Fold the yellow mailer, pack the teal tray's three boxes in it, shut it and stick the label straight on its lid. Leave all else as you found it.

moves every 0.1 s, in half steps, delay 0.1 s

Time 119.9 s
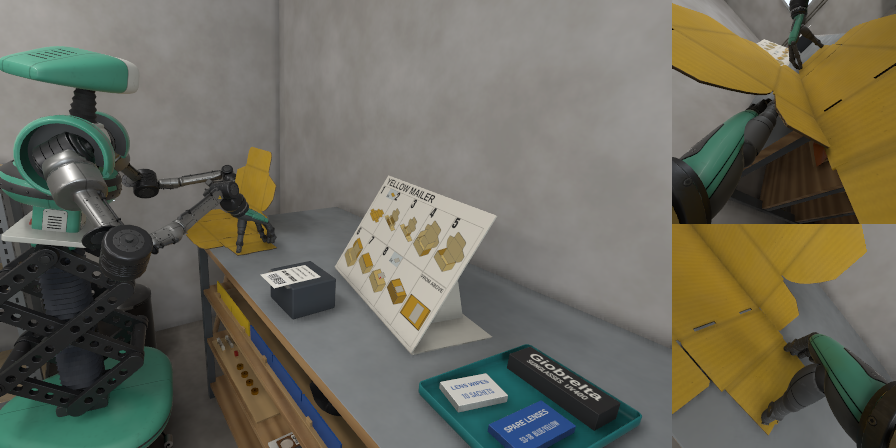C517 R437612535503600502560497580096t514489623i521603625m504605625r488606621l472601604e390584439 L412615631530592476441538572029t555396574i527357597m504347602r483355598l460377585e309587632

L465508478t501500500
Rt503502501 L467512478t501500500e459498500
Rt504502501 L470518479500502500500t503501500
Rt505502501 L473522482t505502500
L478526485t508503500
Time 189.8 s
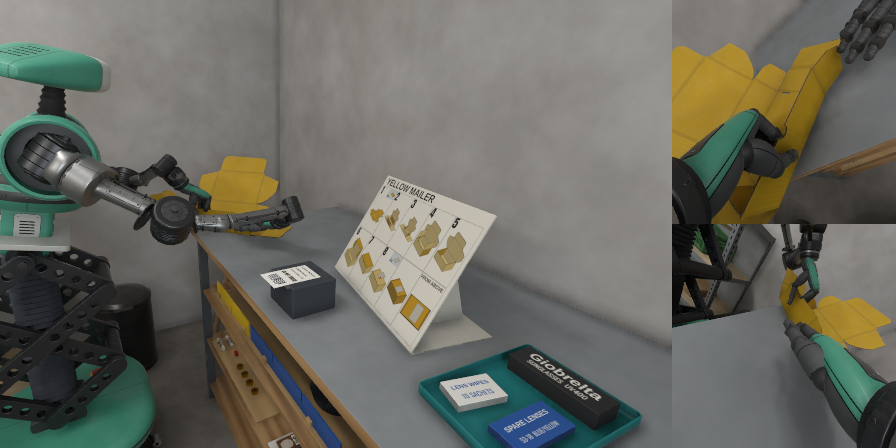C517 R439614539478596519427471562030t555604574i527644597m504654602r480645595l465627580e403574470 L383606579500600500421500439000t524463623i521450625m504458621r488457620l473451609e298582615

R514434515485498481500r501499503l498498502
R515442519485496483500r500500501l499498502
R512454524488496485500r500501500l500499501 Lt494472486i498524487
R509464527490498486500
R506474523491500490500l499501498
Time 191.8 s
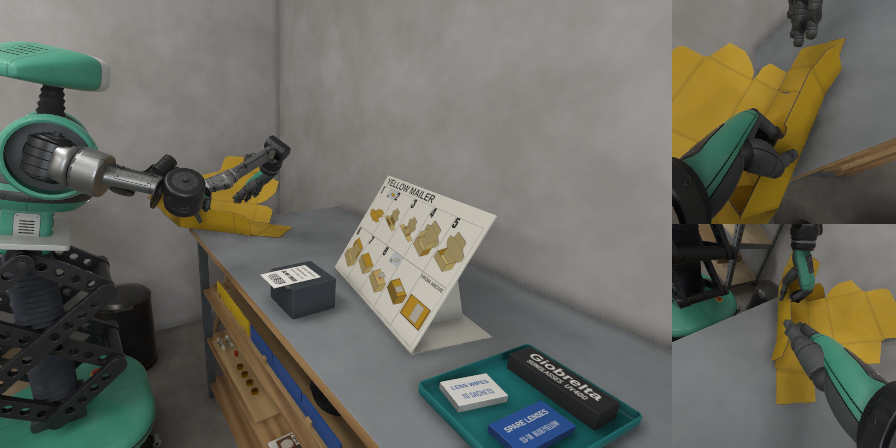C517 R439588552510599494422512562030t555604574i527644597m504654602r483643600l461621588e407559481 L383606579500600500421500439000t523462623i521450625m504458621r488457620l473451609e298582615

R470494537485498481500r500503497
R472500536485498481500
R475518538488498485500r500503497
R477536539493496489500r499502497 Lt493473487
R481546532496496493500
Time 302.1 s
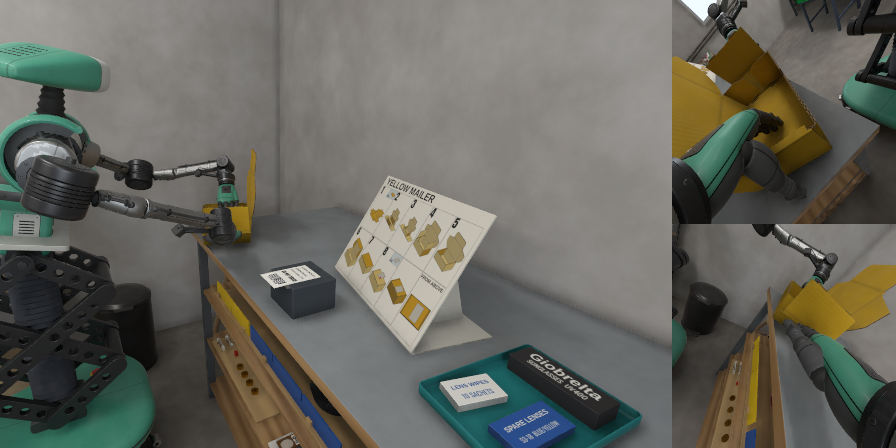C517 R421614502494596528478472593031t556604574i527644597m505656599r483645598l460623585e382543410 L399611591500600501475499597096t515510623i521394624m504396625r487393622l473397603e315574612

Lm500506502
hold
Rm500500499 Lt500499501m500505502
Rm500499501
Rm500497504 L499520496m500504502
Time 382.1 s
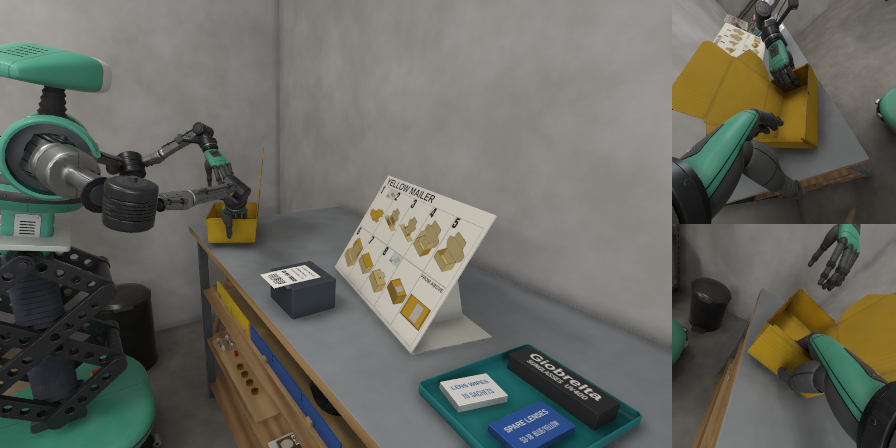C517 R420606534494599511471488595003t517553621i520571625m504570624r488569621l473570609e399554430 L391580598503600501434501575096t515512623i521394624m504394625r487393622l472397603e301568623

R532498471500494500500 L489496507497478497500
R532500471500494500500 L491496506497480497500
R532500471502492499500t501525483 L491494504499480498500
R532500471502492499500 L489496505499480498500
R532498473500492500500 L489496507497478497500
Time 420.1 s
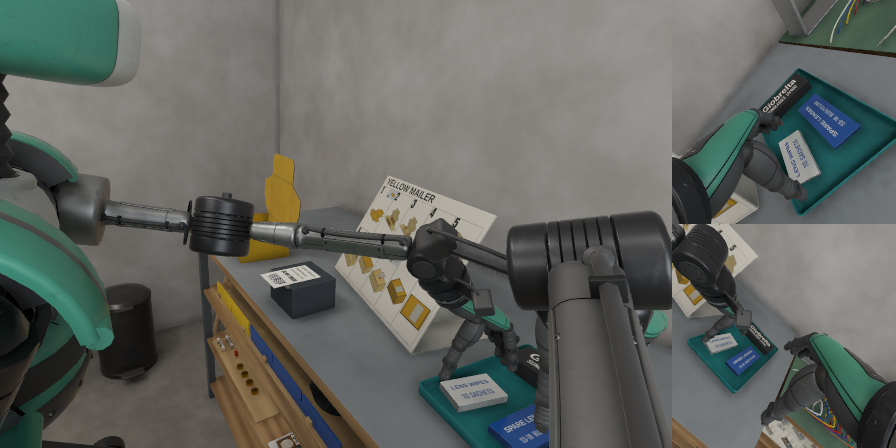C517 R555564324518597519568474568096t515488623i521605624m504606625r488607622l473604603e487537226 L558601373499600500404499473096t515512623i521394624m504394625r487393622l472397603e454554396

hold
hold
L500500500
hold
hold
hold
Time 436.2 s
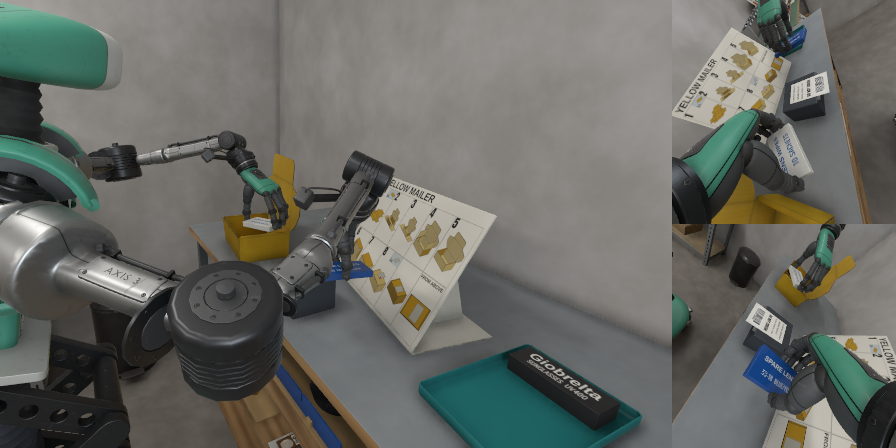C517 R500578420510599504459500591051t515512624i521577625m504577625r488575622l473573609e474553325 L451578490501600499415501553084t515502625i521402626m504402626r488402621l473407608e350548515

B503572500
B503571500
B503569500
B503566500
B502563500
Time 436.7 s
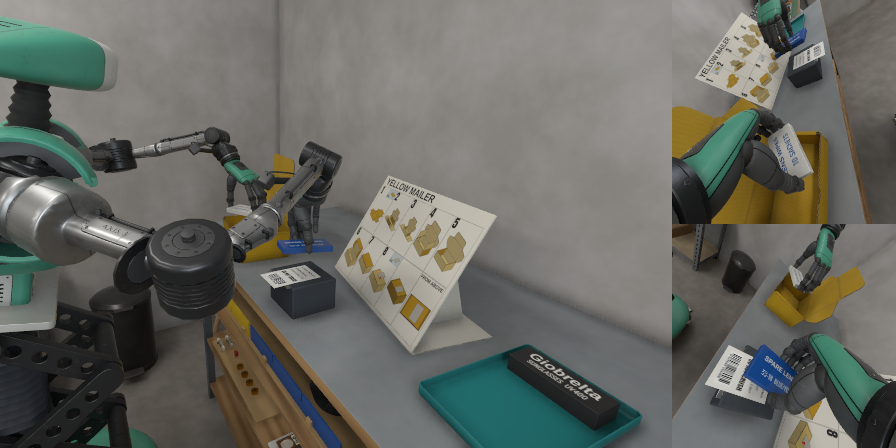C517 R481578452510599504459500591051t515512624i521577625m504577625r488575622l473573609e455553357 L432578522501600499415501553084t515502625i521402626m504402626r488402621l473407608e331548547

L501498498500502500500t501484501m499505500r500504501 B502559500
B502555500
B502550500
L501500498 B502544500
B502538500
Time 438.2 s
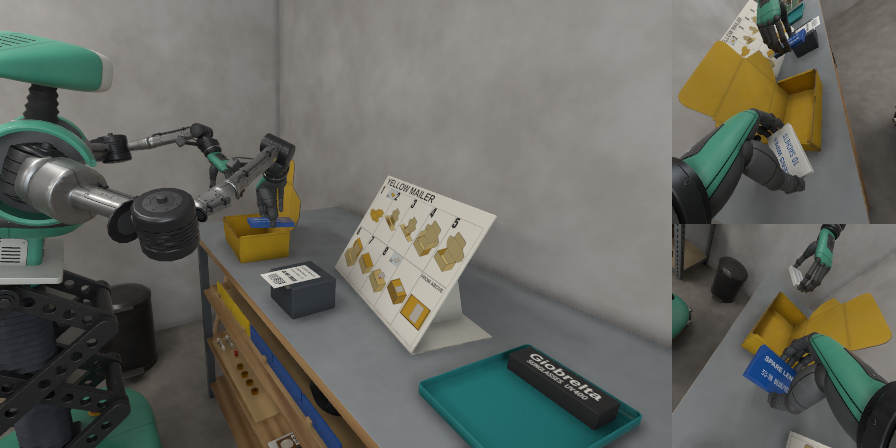C517 R457578492509599504459500591051t515512624i521577625m504577625r488575622l473573609e431553398 L408578562501600499416501554084t516502625i521402626m503402626r488403622l473407608e307548588

hold
hold
L503500495500502500500
L508500492500506500500
L513500486500510500500
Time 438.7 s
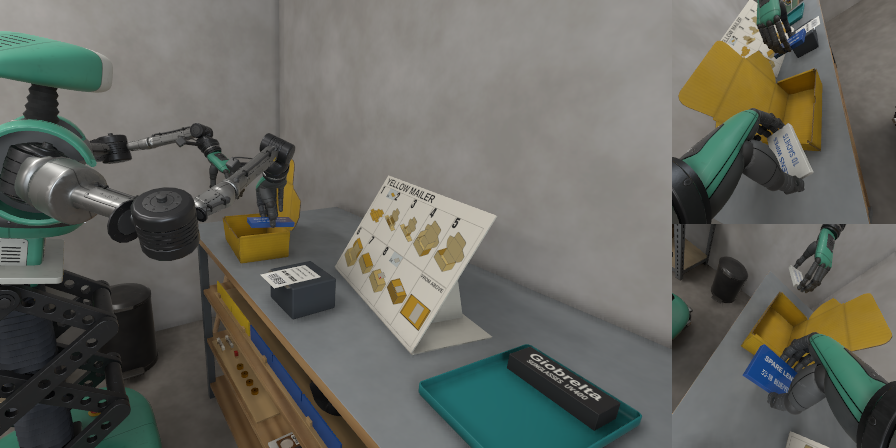C517 R457578492510599504459500591051t515512624i521577625m504577625r488575622l473573609e431553398 L408578562501600499416501554084t515502625i521403626m504402626r488403622l473407608e308548588

L516498483500512500500
L521500478500516500500
L525502475500518500500
L530504472500522500500
L534504471499526498500
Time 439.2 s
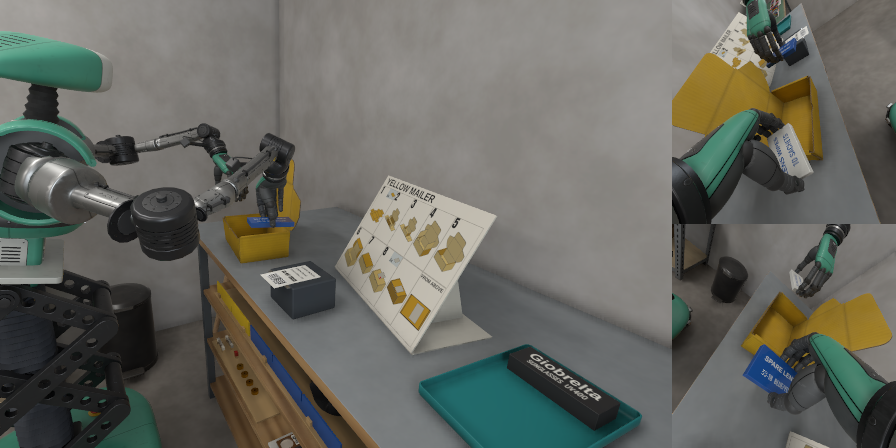C517 R457578492510599504459500591051t515512624i521577625m504577625r488575622l473573609e431553398 L413578557501600499423501564084t515502625i521403626m504402626r488403622l473407608e315549587

L536504470499526498500
L536504470500526500500
L534506471500526500500
L534508473502526499500t501483501r500504501
L534516473502526499500
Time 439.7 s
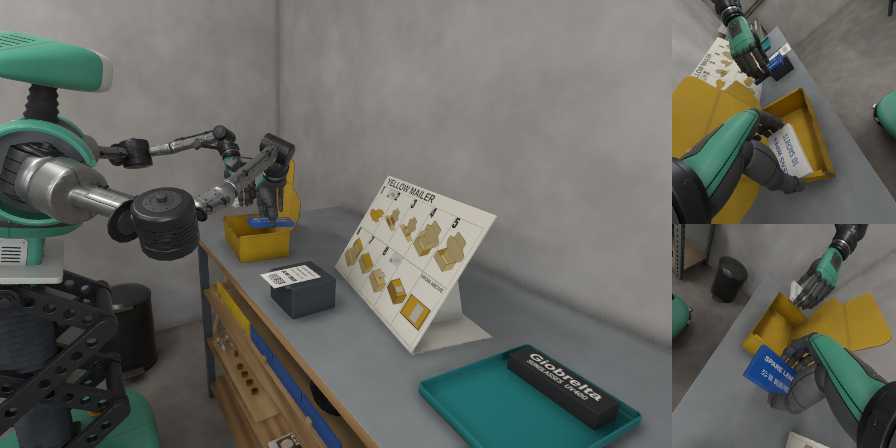C517 R457578492510599504459500591051t515512624i521577625m504577625r488575622l473573609e431553398 L421579550501600498438502579084t515502625i521403626m504402626r488403622l473407608e330551582

L532526471500524500500
Rt502519498m500493498r500498499 L527544476499518498500r500503500e534510479
L519562485499512498500
L509572496500506500500
L500576500500502500500
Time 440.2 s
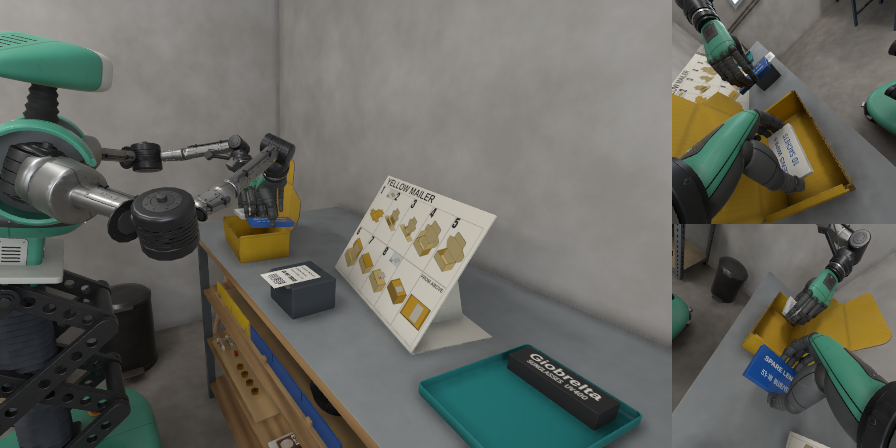C517 R457578492510599504459500591050t516512624i521577625m504577625r488575622l473573609e431553398 L430587544501600499455502589084t516502625i521403626m504402626r488403622l473407608e340553577

L497568503
L496560501
Rt499519497m501494498r500499500 L498550499
L499542498
L502530499
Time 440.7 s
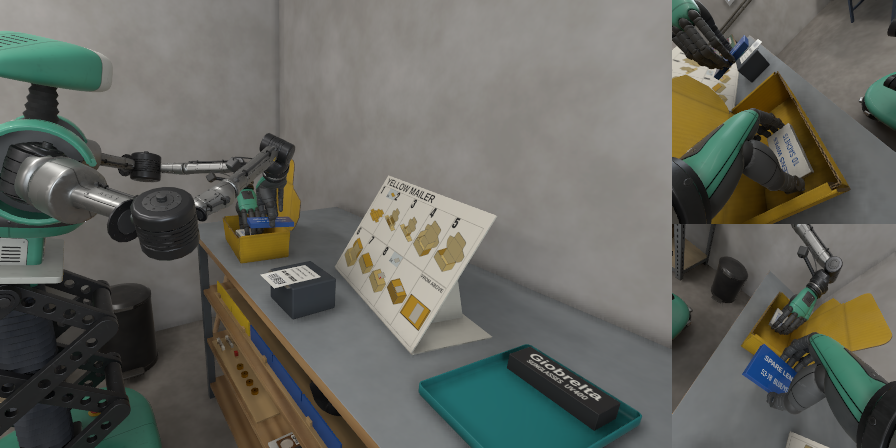C517 R457578492510599504459500591050t516512624i521577625m504577625r488575621l473573609e431553398 L430606543501600498457502590084t516502625i521403626m504402626r488403622l473407608e339561575

L502520499e504502499
L501510498
L500502500
hold
Lt499483501
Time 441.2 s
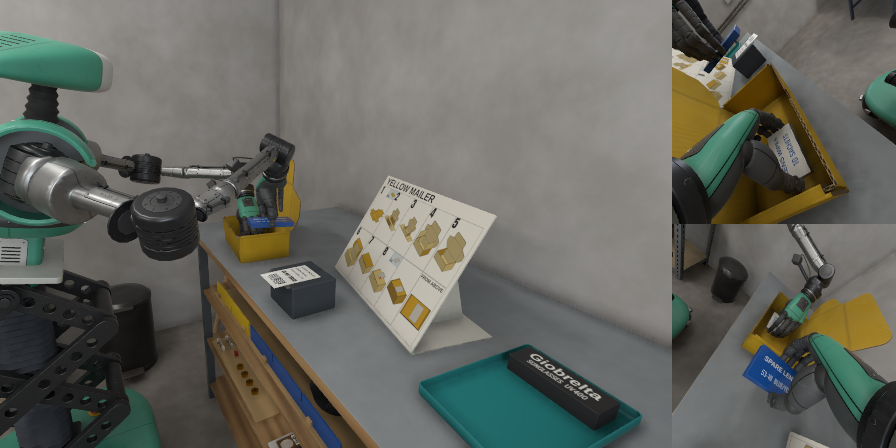C517 R457578492510599504459500591050t515512624i521577625m504577625r487575621l473573609e431553398 L430611543501600499457502590084t516502625i521403626m504402626r488403622l473407608e340562574

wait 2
Lt499492501i500505501m500502500r500502500l500499500
Lt501500500i500500501m500501500r500501500l500499500
Lt500501500i500499500m500499500r500499500
Lt500501500i500499500m500498500r500498500l500499499
Lt500501500i500498499m500497500r500497500l500497499
Lt500502500m500497500r500497500l500496498
Lt500505500i500496499m500497500r500495500l499492497
Lt499505500m500497500l499492496
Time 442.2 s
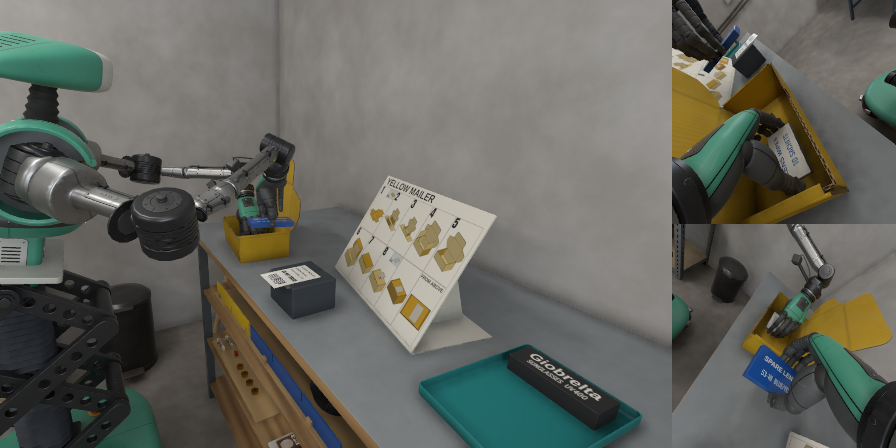C517 R457578492510599504459500591050t515512624i521577625m504577625r487575621l473573609e431553398 L430611543501600499457502590091t516505624i521399625m504399626r488400622l473406607e340562574

Li500498500l499493497
Ll499495497
L499492498
L499480498
L499462498l500501501
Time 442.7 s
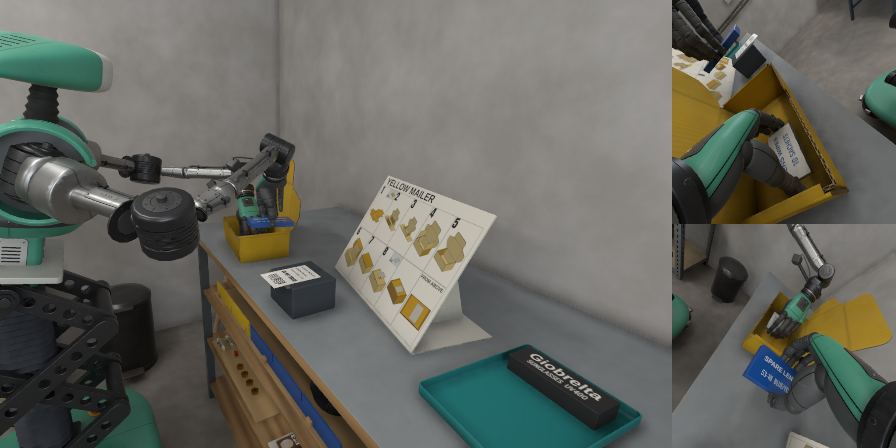C517 R457578492510599504459500591050t515512624i521577625m504577625r487575621l473573609e431553398 L430611543501600498457502590096t515510624i521397625m504396626r487396622l472398603e339562574

L500448500
L501432502l500501501
L499416504l500499500
L492410508500498500500e497460513
L481414515500492500500
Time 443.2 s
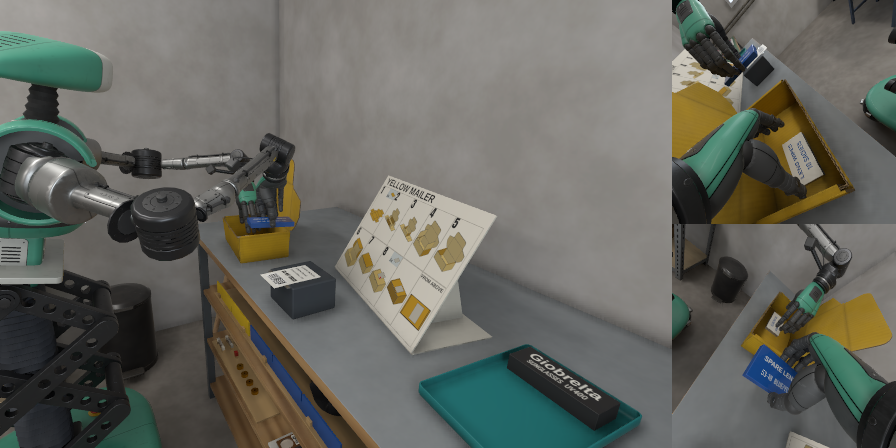C517 R457578492510599504459500591050t515512624i521577625m504577625r487575621l473573609e431553398 L430596543501600498457502590096t515510624i521397625m504396626r487396622l472398604e340557576

L466428527501484502500
L450442540500476500500
R497498505 L442460548500470500500
R494500510 L441478552498468501500
R490500519t501519498 L443492552498468501500e418490526
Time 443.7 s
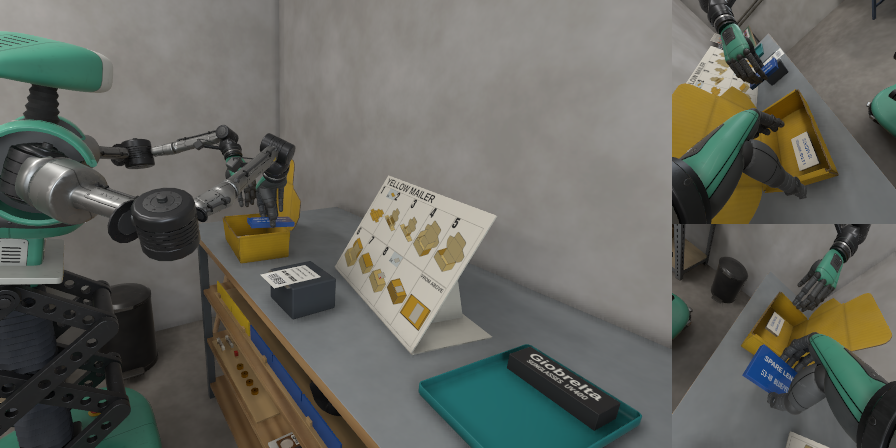C517 R457578493509599504459500591050t515512624i521577625m504577625r487575621l473573609e431553398 L421579551502600499443502582096t515510624i521397625m504396626r487396622l472399604e328550583

R487502528 L443498550499468502500
R483500539 L448498545501470502500
R479502547500498500500 L456500538500474500500
R473504557 L467500531500480500500
R471508565 L475500523500484500500
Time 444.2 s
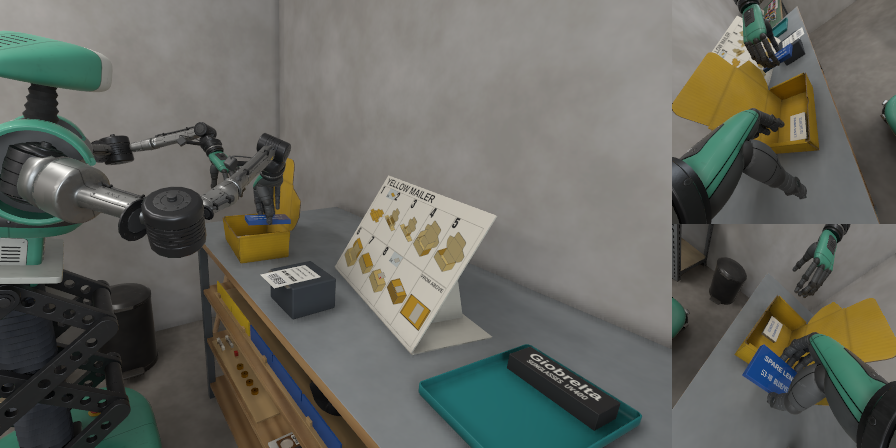C517 R453578501509599504459500591050t515512624i521577625m504577625r487575621l473573609e432554404 L407578563502600499422502563096t515510624i521397625m504396626r487396622l472399604e308548588

R471512570500498500500 L483500515500490500500
R471514572
R473520571
R476530566
R483548548e498514533
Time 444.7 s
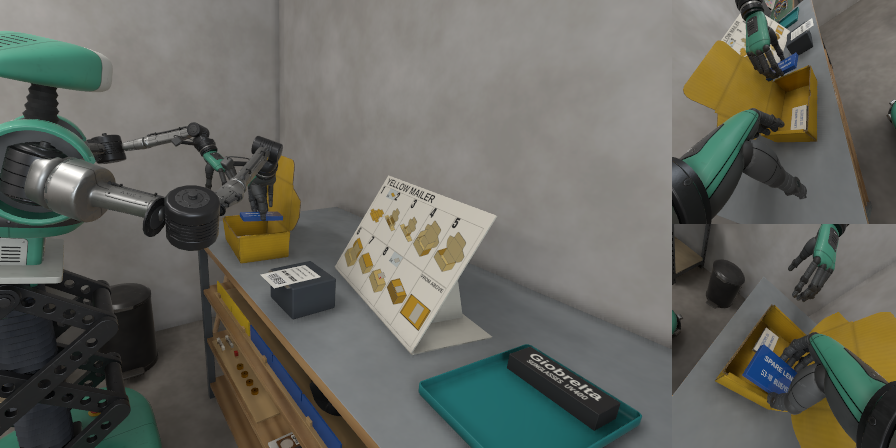C517 R446582519509600504457500590050t515512624i521577625m504577625r487575621l473573609e434557419 L403578567502600499418502557096t515510624i521397625m504396626r487396622l472399604e302548588

R491564527
R496568509
R499564502
R500554500
R500548500
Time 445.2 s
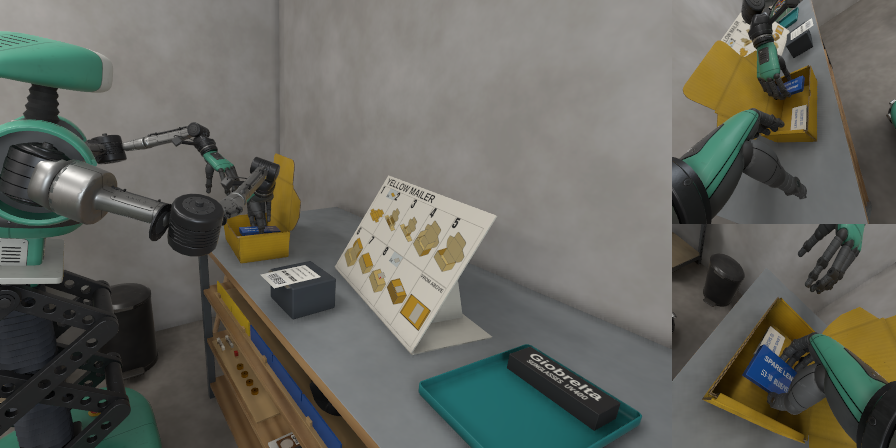C517 R444597526509600504457500590050t515512624i521577625m504577625r487575621l473573609e433562423 L403578567502600499418502557096t515510624i521397625m504396626r487396622l472399604e303548588

R499538498
R499528498
R499516498
R500506500
hold
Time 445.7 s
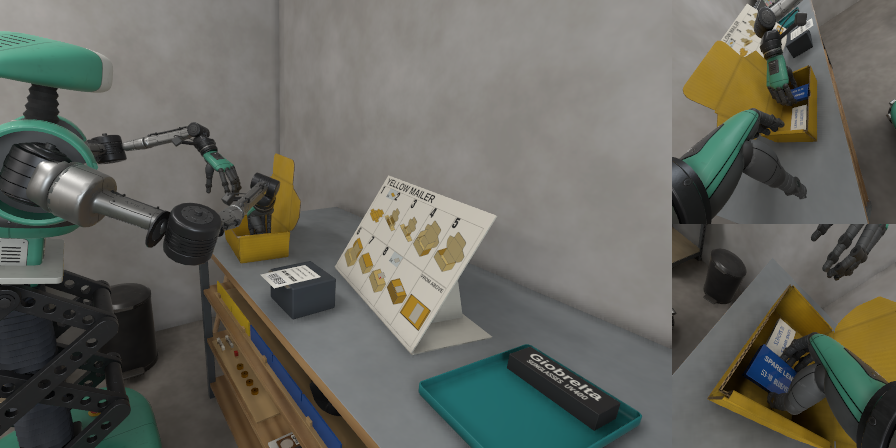C517 R444606526509599504457500591050t515512624i521577625m504577625r487575621l473573609e431566423 L403578567502600499418502557096t515510624i521397625m504396626r487396622l472399604e303548588

hold
hold
R502508499
R501518498
R499522498
R501520498
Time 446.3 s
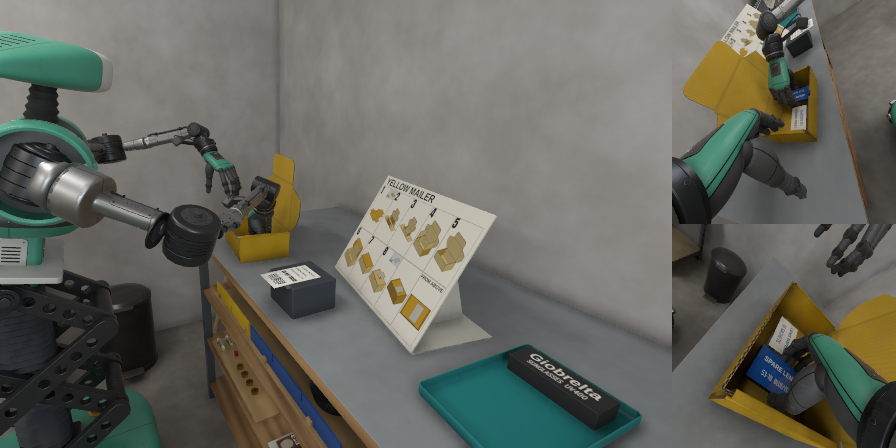C517 R444608526509599504457500590050t515512624i521577625m504577625r487575621l473573609e431567423 L403578567502600499418502557096t515510624i521397625m504396626r487396622l472399604e303548588

hold
R499504498
hold
R500502500
Rt501514499i499492499m500495499r501499500
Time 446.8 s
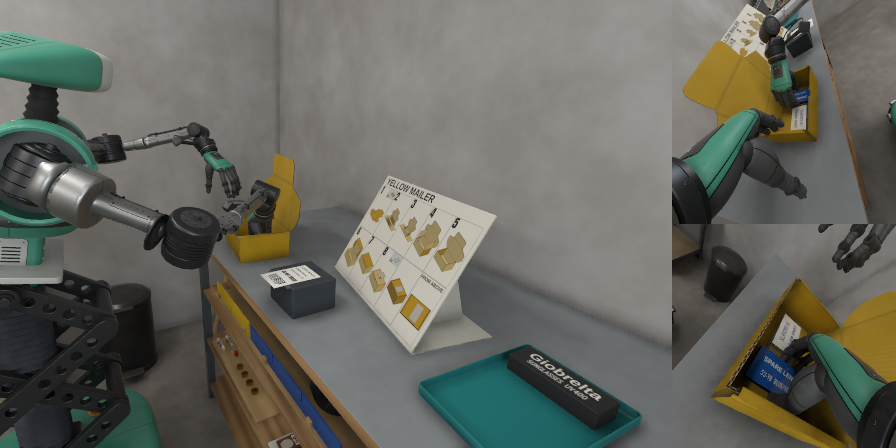C517 R444611525509599504457500590050t515512624i521577625m504577625r487575621l473573609e431568422 L403578567502600499418502557096t515510624i521397625m504396626r487396622l472399604e303548588

Rt500505500i500497500m500498500r500499500
Rt500499500i500501500m500501500r500501500l500501500
Rt500499500i500501500m500502500r500502500l500502500
Rt500499500i500502500m500502500r500503500l500503500
Rt500498500i500502500m500503500r500503500l500503500
Rt500495500i500507500m500507500r500507500l500507500
Rt500496500m500509500r500508500l500512500
Rt500499500i500505500r500507500
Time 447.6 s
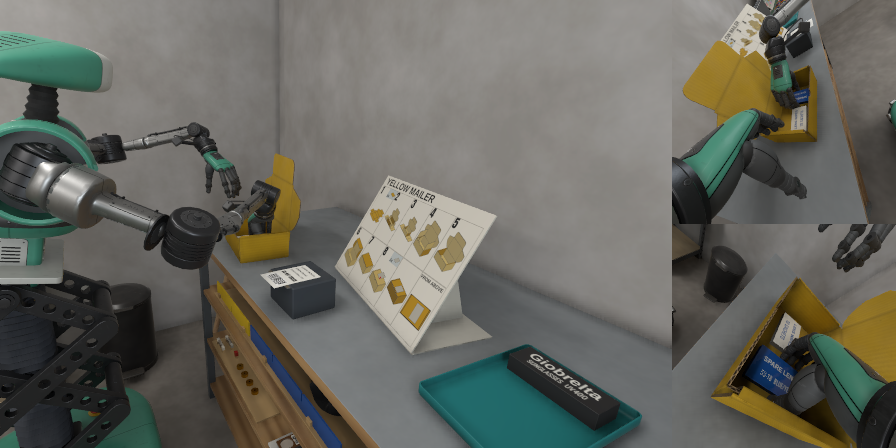C517 R444611525509599504457500591061t515506625i521582626m504583625r488581621l473580609e431568423 L403578567502600499418502557096t515510624i521397625m504396626r487396622l472399604e303548588

Ri500503500m500502501
R500496500t500502500
R500484500i500502500
R499468498i500501500m500499500e508482498
R499452498i500499500
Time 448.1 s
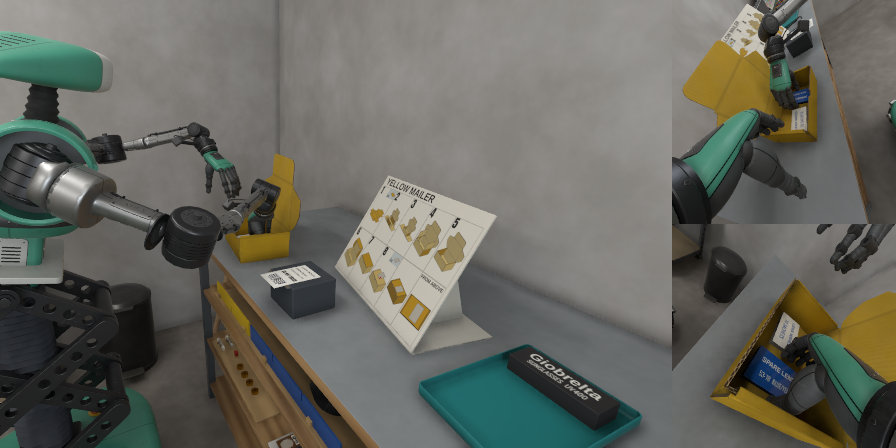C517 R444610526509599504457500590065t515507625i521587626m504587626r488587621l473588609e431568423 L403578567502600499418502557096t515510624i521397625m504396626r487396622l472399604e303548588

R498438499i500499500
R495420497
R494408493
R495414489500508500500
R496428485502518501500
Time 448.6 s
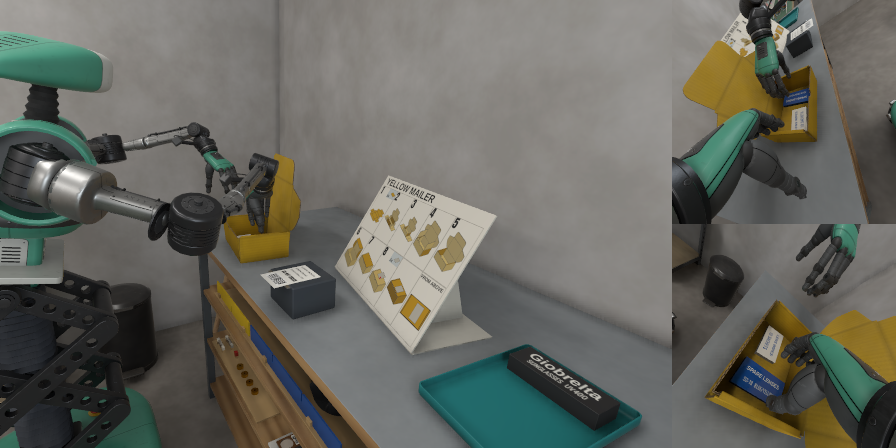C517 R443590524510599505458500591064t515507625i521586626m504586626r488587621l473588609e433561422 L403578567502600499418502557096t515510624i521397625m504396626r487396622l472399604e303548588

R494448479503528503500
R495462474503532505500e502480460
R497472472503536503500
R499476471503536503500
R499482471503536503500
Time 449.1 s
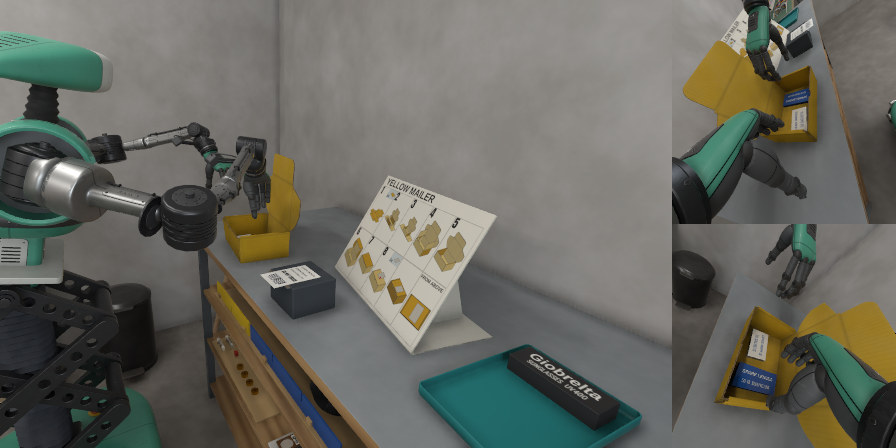C517 R442579518508600505484497599064t515507625i521586626m504586626r488587621l473588609e434555414 L403578567502600499418502557096t515510624i521397625m504396626r487396622l472399604e303548588

R501486473505534503500
R502490475505534503500
R504490476505536503500
R506490476502536501500
R506490476502534501500
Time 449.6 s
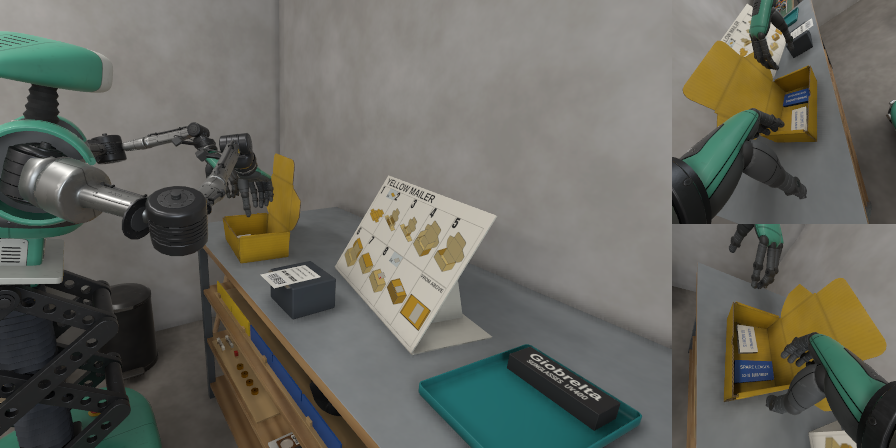C517 R443576512507600507516492598064t515507625i521586626m504586626r488587621l473588609e433554405 L403578567502600499418502557096t515510624i521397625m504396626r487396622l472399604e303548588

R504490476504534501500
R504492476504536501500
R504494476504536499500
R504496476504536499500
R504496476504534501500
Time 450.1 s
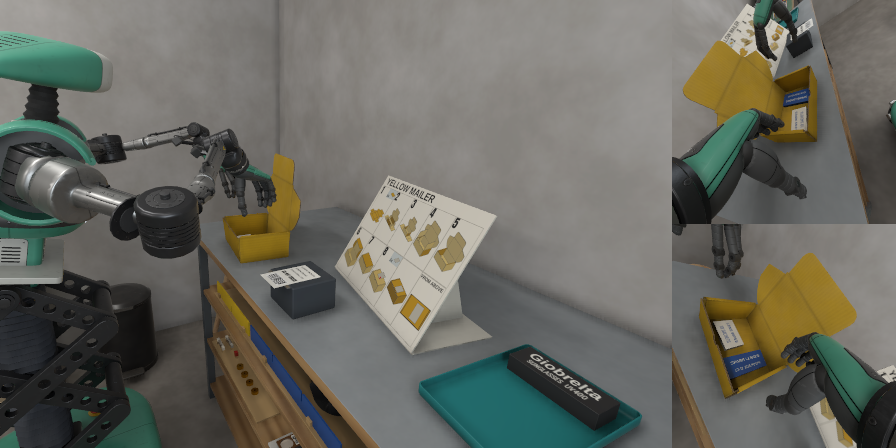C517 R444574505509599508547489588064t515507625i521586626m504586626r488587621l473588609e431553399 L403578567502600499418502557096t515510624i521397625m504396626r487396622l472399604e303548588

R506496476502534501500
R508496475502536501500
R508496475504534501500e498492492
R507498480504530501500
R508500481502526501500
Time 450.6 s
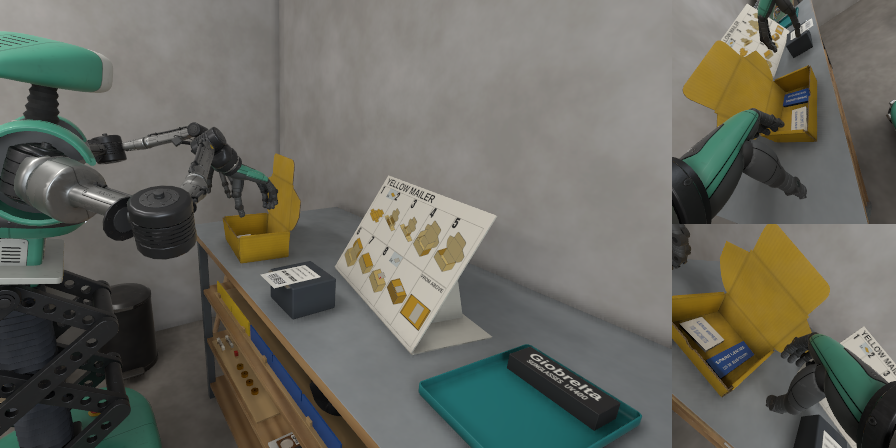C517 R446573499511599509571486569064t515507625i521586626m504586626r488587621l473588609e430552396 L403578567502600499418502557096t515510624i521397625m504396626r487396622l472399604e303548588

R505500488500520500500
R504500491500514500500
hold
hold
hold
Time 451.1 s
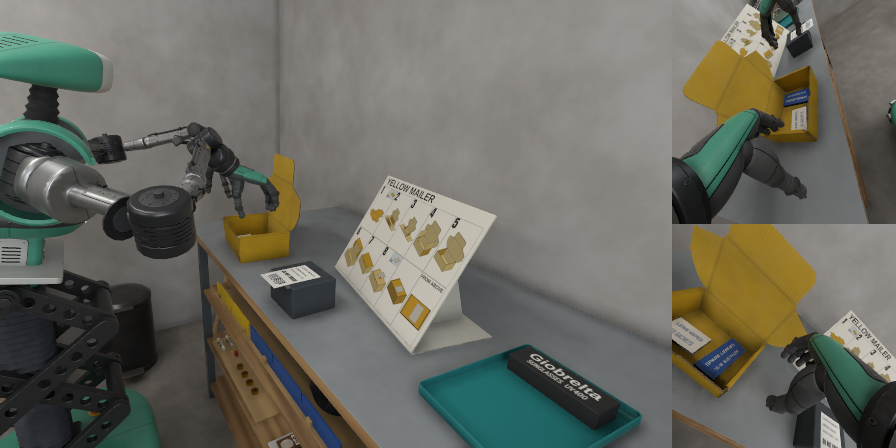C517 R448573497511599508580486558064t515507625i521586626m504586626r488587621l473588609e430552396 L403578567502600499418502557096t515510624i521397625m504396626r487396622l472399604e303548588

B500499500
B500494500
B500486500
B500478500
B500470500
B500463500
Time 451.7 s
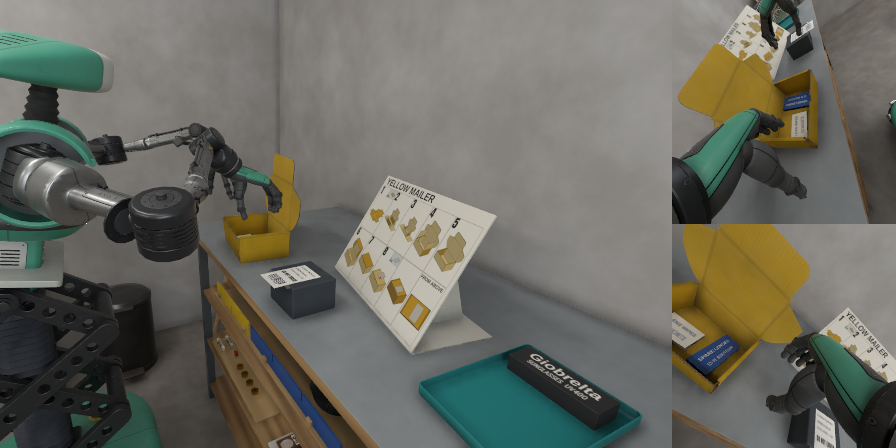C517 R451573491511599508580486559064t515507625i521586626m504586626r488587621l473588609e433552392 L407578561502600499418502557096t515510624i521397625m504396626r487396622l472399604e305548584

B500457500
B500452500
B500446500
B499442500
B499438500
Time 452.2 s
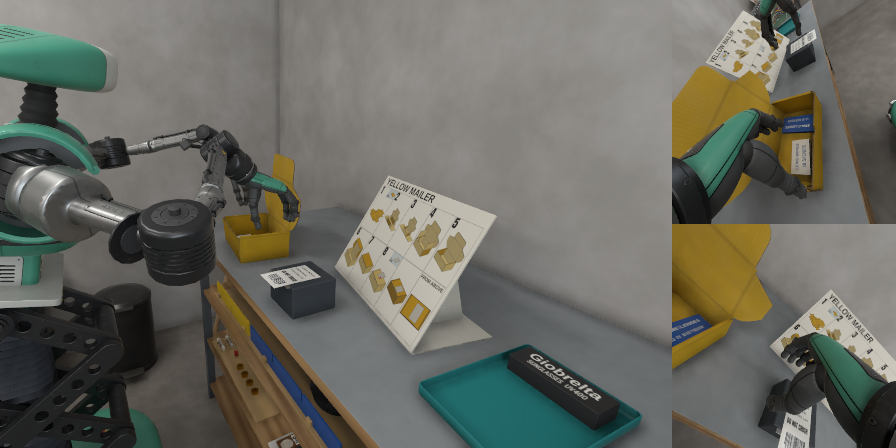C517 R463573473511599508580486559064t515507625i521586626m504586626r488587621l473588609e446552372 L418578543502600499418502557096t515510624i521397625m504396626r487396622l472399604e318548564

L499498498 B500434500
B500432500
B500431500
B500430500
B500430501
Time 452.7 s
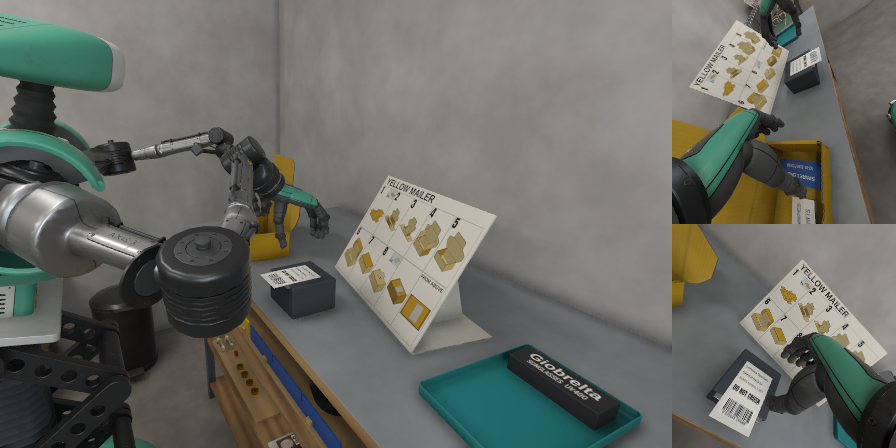C517 R483573441511599508580486559064t515507625i521586626m504586626r488587621l473588609e464552344 L439578511502600499418502557096t515510624i521397625m504396626r487396622l472399604e336548536

B499432500
B499435500
B500438500
B500442500
B500446500
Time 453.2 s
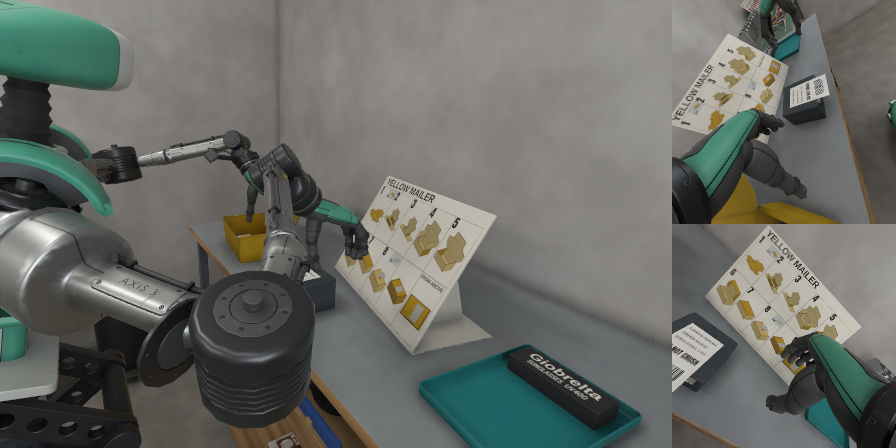C517 R500573415511599508580486559064t515507625i521586626m504586626r488587621l473588609e483552314 L456578485502600499418502557096t515510624i521397625m504396626r487396622l472399604e355548506

B500451500
B500457500
B500464500
B500471500
B500479500
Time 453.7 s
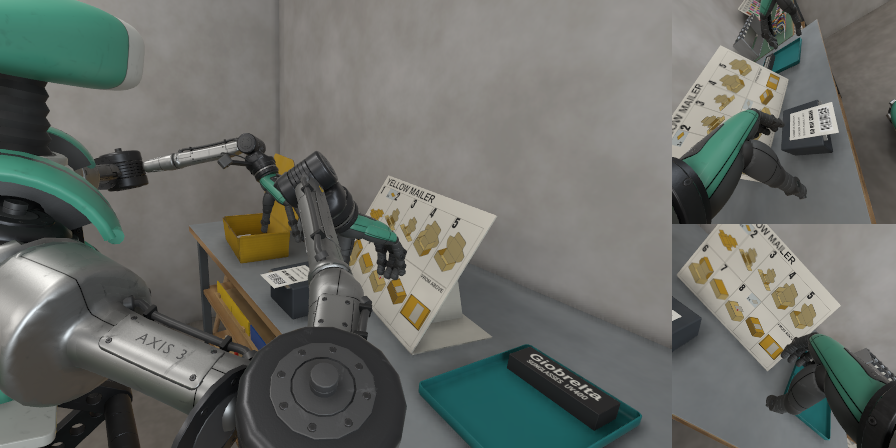C517 R514573393511599508580486559064t515507625i521586626m504586626r488587621l473588609e496552294 L470578463502600499418502557096t515510624i521397625m504396626r487396622l472399604e368548486

R499498502 B500486500
hold
hold
hold
hold
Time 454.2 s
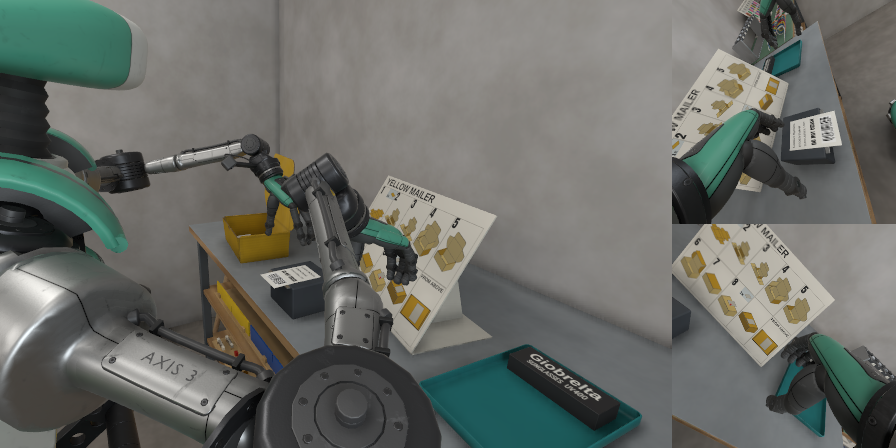C517 R517573389511599508580486559064t515507625i521586626m504586626r488587621l473588609e500552289 L472578460502600499418502557096t515510624i521397625m504396626r487396622l472399604e372548481

hold
hold
hold
hold
R507500494t500497500i500503500m500503500r500503500
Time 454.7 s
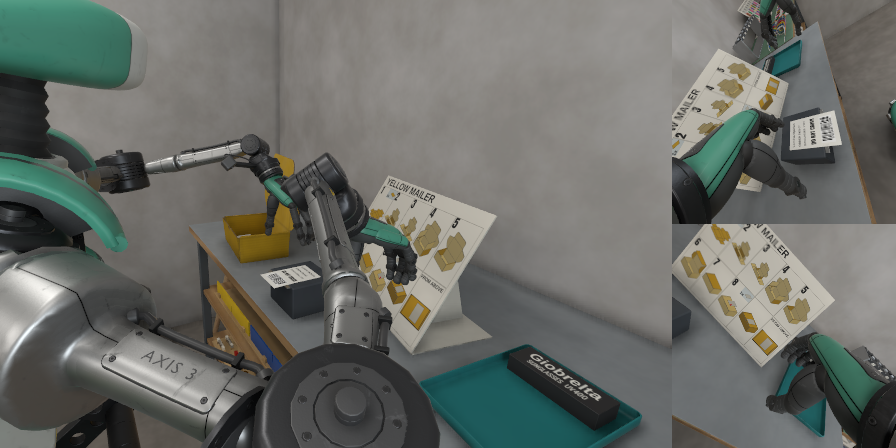C517 R517573389511599508580486559064t515507625i521586626m504586626r488587621l473588609e500552289 L472578460502600499418502557096t515510624i521397625m504396626r487396622l472399604e372548481

R517500487500502500500l500501500
R527500478
R535502474501502502500l500501500
R545506468499504502500l499502499
R554508463
